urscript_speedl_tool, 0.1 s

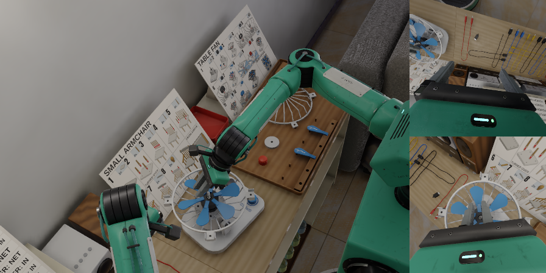R -130 1090 707, -55 82 -17, -28 1 96, 18. L -223 894 420, 0 100 0, -48 0 -88, 110. Base. Camera 1322, -8 76 64, 99 10 0

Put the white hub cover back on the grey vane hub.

speedl(in_tool([-0.027, 0.051, -0.103, 0.12, -0.12, -0.37]), a=5) # right
rq_move(206) # right
speedl(in_tool([0.000, 0.000, 0.000, 0.00, 0.00, 0.00]), a=5) # left
rq_move(0) # left
set_base([0.000, 0.000, 0.00])
